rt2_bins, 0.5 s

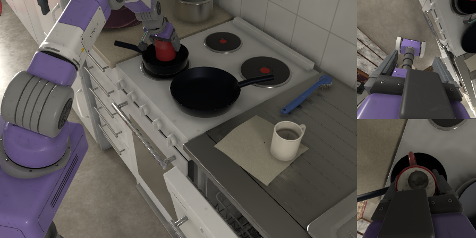R 677 -283 983, 49 -12 -86, -24 -97 0, 80. L 428 -45 1226, 0 0 -100, 0 -100 0, 94. Camera -465 -574 1723, 71 16 -69, 20 -98 -2

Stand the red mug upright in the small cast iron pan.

0 128 128 119 128 128 128 62 128 128 128 128 128 128 0
